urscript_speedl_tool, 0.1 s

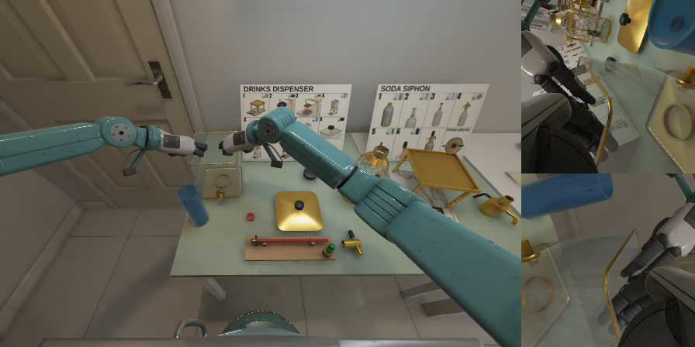R -72 438 462, -3 82 57, -100 0 -6, 36, tips 15 21 124, 21 72 125, 4 73 125. L -223 438 452, -3 82 57, -100 0 -6, 36, tips 15 -22 124, 21 -72 125, 4 -72 125. Base. Head 0 50. Camera 1368, 0 77 64, 100 0 0

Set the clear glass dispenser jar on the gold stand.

speedl(in_tool([0.004, 0.006, 0.002, 0.03, -0.04, 0.04]), a=5) # right
rq_move(175) # right
set_thumb([-0.001, 0.026, 0.000]) # right
set_index([0.000, -0.021, 0.000]) # right
set_middle([0.000, -0.025, 0.000]) # right
speedl(in_tool([0.000, 0.000, 0.000, 0.00, 0.00, 0.00]), a=5) # left
rq_move(174) # left
set_thumb([-0.001, -0.025, 0.000]) # left
set_index([0.000, 0.020, 0.000]) # left
set_middle([0.000, 0.026, 0.000]) # left
set_base([0.000, 0.000, 0.00])
set_head([0.00, 0.00])
